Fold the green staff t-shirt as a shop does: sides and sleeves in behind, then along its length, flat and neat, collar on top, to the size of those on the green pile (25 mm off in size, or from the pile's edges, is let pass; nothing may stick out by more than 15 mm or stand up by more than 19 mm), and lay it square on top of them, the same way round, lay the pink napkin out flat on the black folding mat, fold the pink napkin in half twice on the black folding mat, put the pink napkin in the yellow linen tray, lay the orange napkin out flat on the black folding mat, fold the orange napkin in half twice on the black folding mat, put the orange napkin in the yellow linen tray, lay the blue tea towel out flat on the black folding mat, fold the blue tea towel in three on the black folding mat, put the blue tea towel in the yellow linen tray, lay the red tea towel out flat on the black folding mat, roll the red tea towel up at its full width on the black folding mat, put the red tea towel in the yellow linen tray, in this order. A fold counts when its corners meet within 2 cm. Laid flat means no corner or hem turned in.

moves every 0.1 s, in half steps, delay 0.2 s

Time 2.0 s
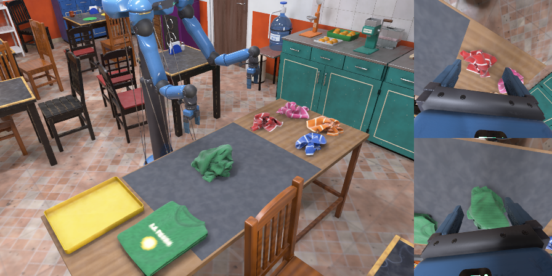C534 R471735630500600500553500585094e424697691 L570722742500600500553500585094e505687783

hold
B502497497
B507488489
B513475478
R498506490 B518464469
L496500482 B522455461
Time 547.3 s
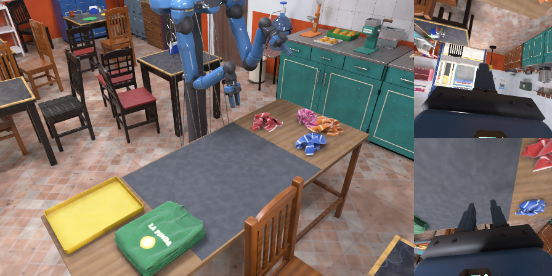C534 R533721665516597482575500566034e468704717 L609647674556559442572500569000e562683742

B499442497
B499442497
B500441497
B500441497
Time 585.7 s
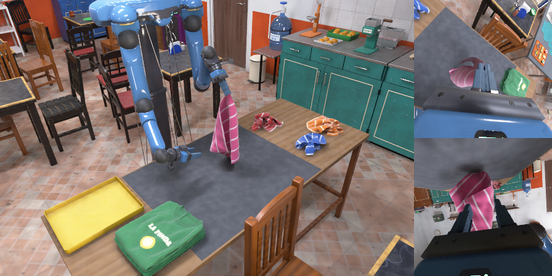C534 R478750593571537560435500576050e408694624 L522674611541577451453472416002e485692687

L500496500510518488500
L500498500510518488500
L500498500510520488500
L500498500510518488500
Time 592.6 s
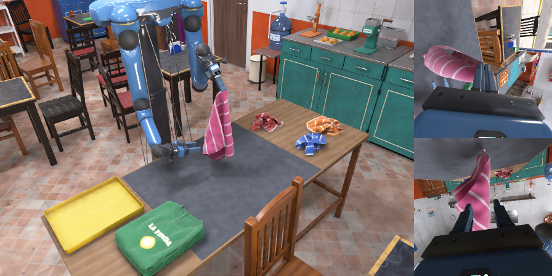C534 R479750606586524545453501589046e399703646 L516668612545572447518434427002e482692688

R500500520502506496500 L496500502488482512500
R500500520502506496500 L496498500490482512500
R502500518502508496500 L496498500490484514500
R500502518502508496500 L498498500488482514500
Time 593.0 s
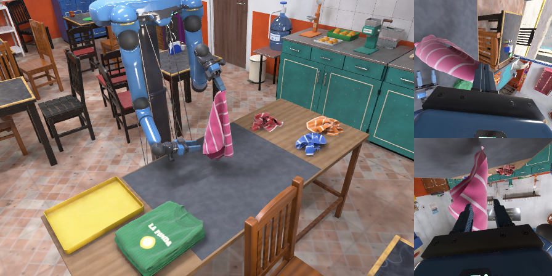C534 R479750611589520541458501591046e397704652 L515669612545571446534431437002e481693688

R500502518502506496500 L498500502488482512500
R500500518502506494500 L496500502488482512500
R500500516502506496500 L498500502488482514500
R500500514502506496500 L498500500488482514500
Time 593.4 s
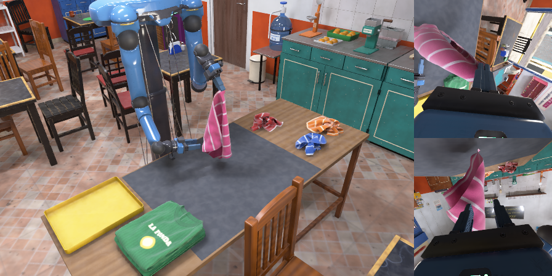C534 R479751615591517537462501593046e395705657 L514669612545571446549430449002e481693688

R500500512502506496500 L498500500488482512500
R500500510502506496500 L498500500490482512500
R500498510502506496500 L498500500490482514500
R500498508502506496500 L498500500488482514500
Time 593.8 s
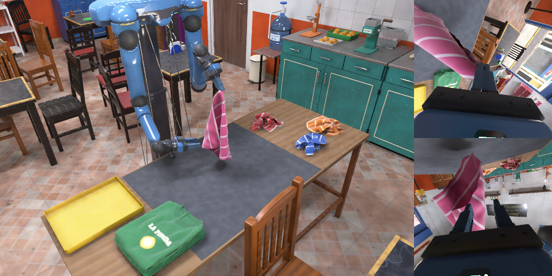C534 R479751618594514533467500594046e393705661 L514669612546571446563431463002e480693689

R500498506502506496500 L498498502488482512500
R500498504502506496500 L498498502488482512500
R500498500502506496500 L500500500490484512500
L500500500494490508500
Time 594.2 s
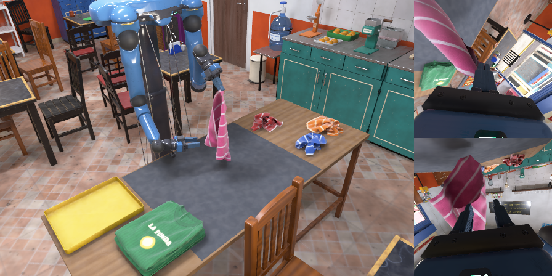C534 R479751619595510529471500596046e391705664 L514669612546571446573436478002e480693689

hold
hold
hold
hold
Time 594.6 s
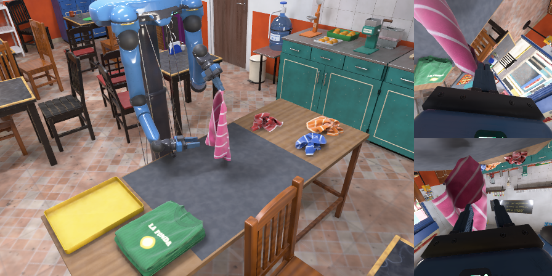C534 R479751619596509527473500596046e391705665 L514669612546571446578439486002e480693689

hold
hold
hold
hold
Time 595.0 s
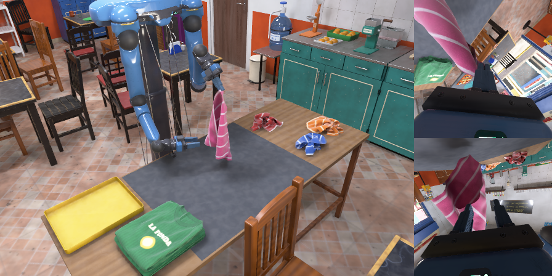C534 R479751619596509527473500596046e391705665 L514669612546571446578439486002e480693689

hold
hold
hold
hold
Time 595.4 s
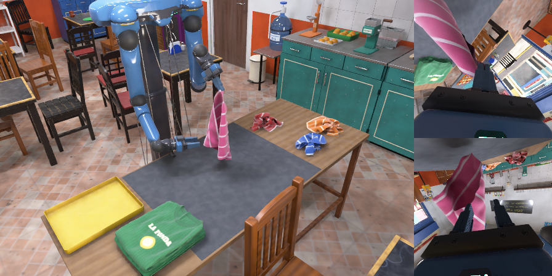C534 R479751619596509527473500596046e391705665 L514669612546571446578439485002e480693689

hold
hold
hold
hold
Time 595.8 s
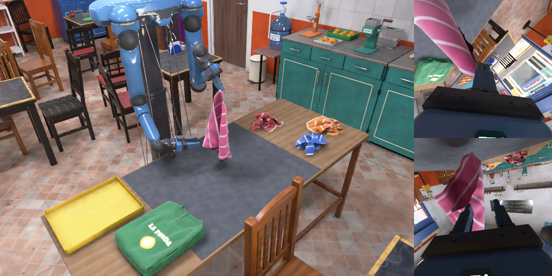C534 R479751619596509527473500596046e391705665 L514669612546571446578439485002e480693689

hold
hold
hold
hold
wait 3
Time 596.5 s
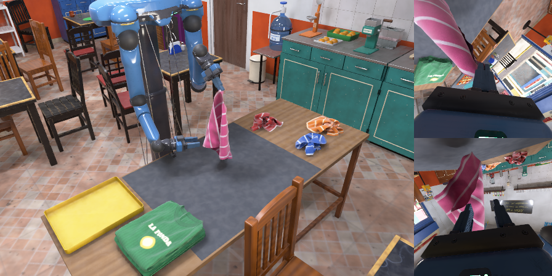C534 R479751619596509527473500596046e391705665 L514669612546571446578439485002e480693689

hold
hold
hold
hold
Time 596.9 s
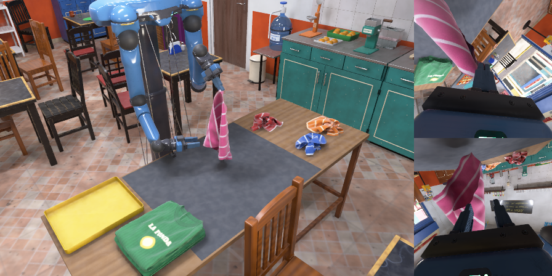C534 R479751619596509527473500596046e391705665 L514669612546571446578439485002e480693689

hold
hold
hold
hold
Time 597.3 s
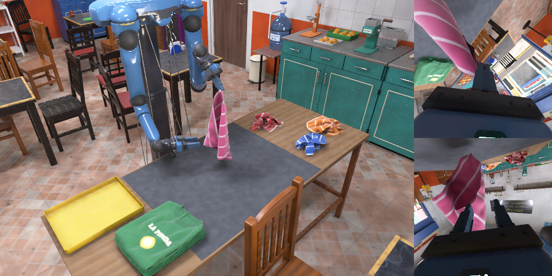C534 R479751619596509527473500596046e391705665 L514669612546571446578439485002e480693689

hold
hold
hold
hold
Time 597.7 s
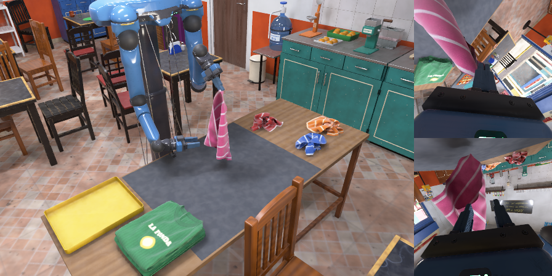C534 R479751619596509527473500596046e391705665 L514669612546571446578439485002e480693689

hold
R494500500498500508500 L494498496502504498500
R486502500496498516500 L486498490502506496500
R474502498494498518500 L476498480504506494500
R462500495494496518500 L468498471504506494500
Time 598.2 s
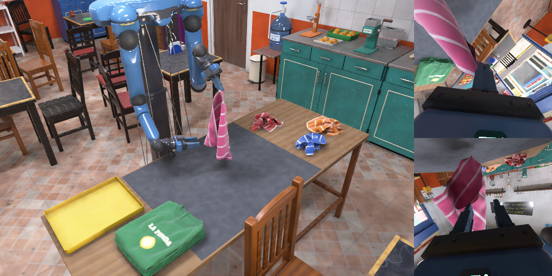C534 R478751619595513527473500596046e390705666 L513669611546571446577438483002e480693688

R452502493494496518500 L459498463504508496500
R448502493494498518500 L453500459504508496500
R444500493494498518500 L451502455504506494500
R440500493494496520500 L451504455504506494500
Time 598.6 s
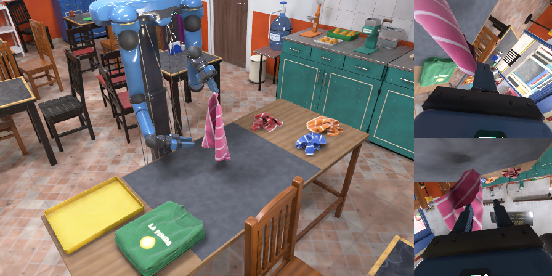C534 R469751618592527528471500596046e389705670 L505668605546571446573436478002e477691685

R442500491494496520500 L451504455504508496500
R446500493494496518500 L453506457504508496500
R450500493496496518500 L457506461504508494500
R456500493494496518500 L465504467504508494500
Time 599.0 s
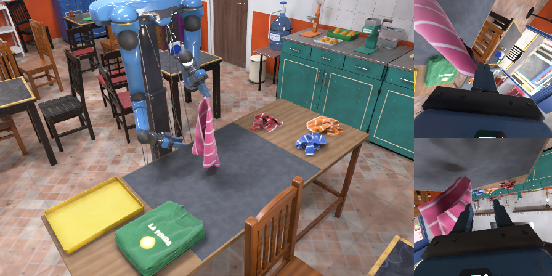C534 R457751616586542528469500595046e389704674 L494669595546571446569434472002e471688680

R468500493494496518500 L474502478504506496500
R478502496494496518500 L486504486504506496500
R486502496494494518500 L500506500506508496500
R492504496494494518500 L514506512506510496500
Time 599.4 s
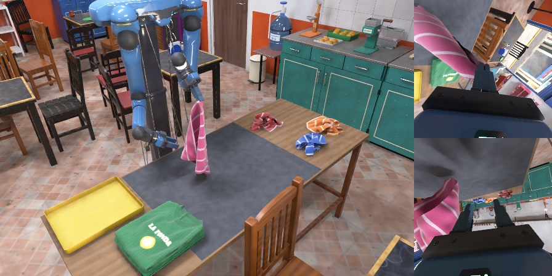C534 R448751615579555528466500594046e389704676 L487671588546571447565432466002e467685677

R498504496492494518500 L528508524508510498500
R498504496492494518500 L539512535508508498500
R498502494492494518500 L547514541508508496500
R500502492492494518500 L553514545508508496500
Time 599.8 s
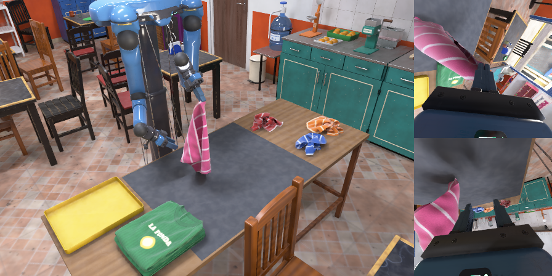C534 R446752614569566528462500593046e389704675 L491672592544573447560433458002e469686678

R500502492492494518500 L553514543508508498500
R500504494492496518500 L553518543510508498500
R504502494492496516500 L551524543508508500500
R508502492488494514500 L549526543506506504500
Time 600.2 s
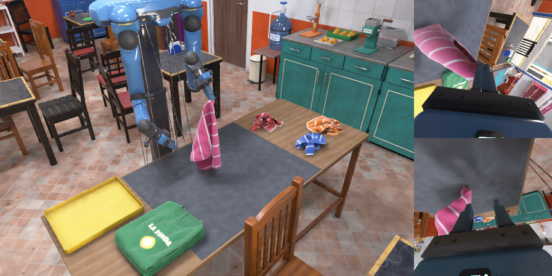C534 R446753612558577527458500591046e389704673 L503676601542575449556434450002e475690684

R512502494486494512500 L549530547508506508500
R516502496488496512500 L549534549508508508500
R520502498488496512500 L551538549508508508500
R522500498486496512500 L551540549508508506500
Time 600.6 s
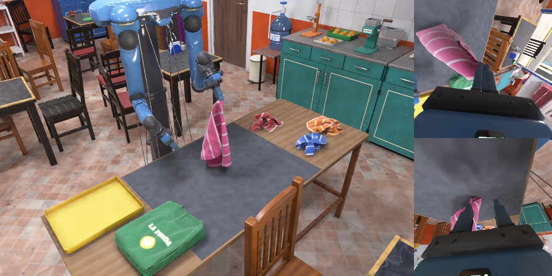C534 R448754611548585521454504589046e388704672 L514682611537579451555439443002e481694691

R520500498486496512500 L551542549506508506500
R520500498488494512500 L549540547506506508500
R522500498490496510500 L545536541506504508500
R522500498490496506500 L541536537504504508500
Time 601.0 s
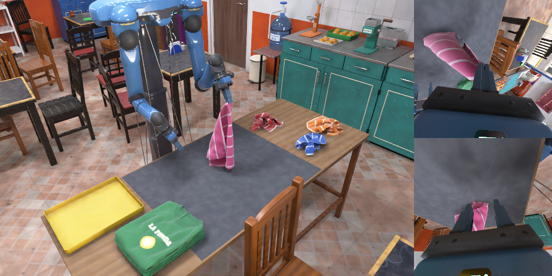C534 R453754610540591514451508587046e387705671 L525691621529583453555445437002e486698701

R520502498492496504500 L541534535504504510500
R520502500492498504500 L539534535504502510500
R522502502492498504500 L537534535504502510500
R524502502492496506500 L537534537504502510500
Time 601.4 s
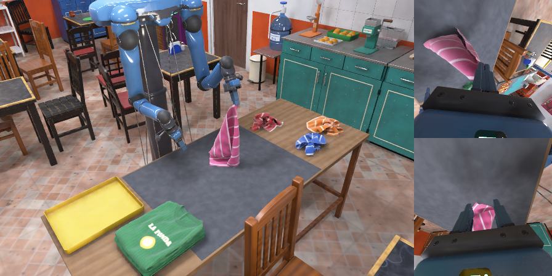C534 R458754610534593509448511585046e388705668 L535699629521587455556452433002e489700707

R526502502490496506500 L539532537504502510500
R528502502490496504500 L541532537502502510500
R530502502492496504500 L541534537502502510500
R532502503492496504500 L541536539504504510500
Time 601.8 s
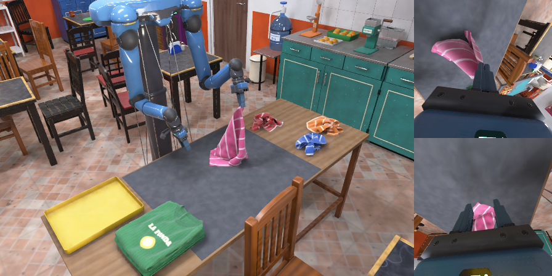C534 R463755610530595503445515582046e389705666 L544707637514589457559458431002e492700711

R536502505494496504500 L543538539504504510500
R542502507498496504500 L543540537504502512500
R548504507498496502500 L543544539504502514500
R554504507498496502500 L545548541504502514500
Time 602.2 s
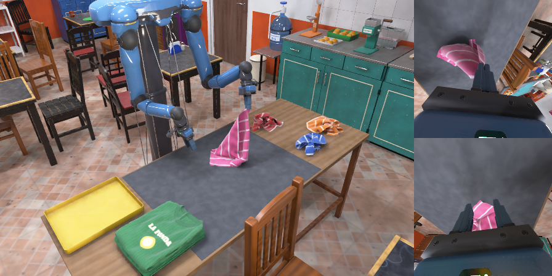C534 R471756611527596499442517580046e392705663 L553715646505591459560465429002e496700714

R554502509498494502500 L545548541502502514500
R550502509498494502500 L539542537502502512500
R532502507 L524524522
L506506508502500502500
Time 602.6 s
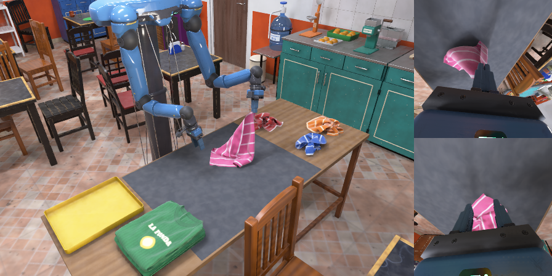C534 R482757613525597498439517577046e400704658 L563726654494592461562473427002e501699716

hold
hold
hold
hold
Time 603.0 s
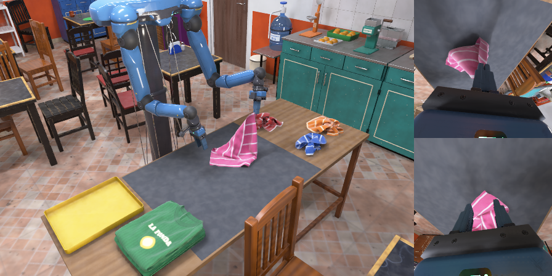C534 R485757613525597498438517577046e403704657 L565728656492592462563475426002e504698716

hold
hold
L500500500
hold
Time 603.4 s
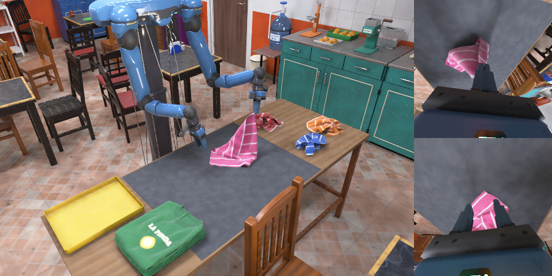C534 R485757613525597498438517577046e402704657 L565728656492592462563475426002e504698716

hold
hold
hold
R524500504500498502500 L518516512500502506500
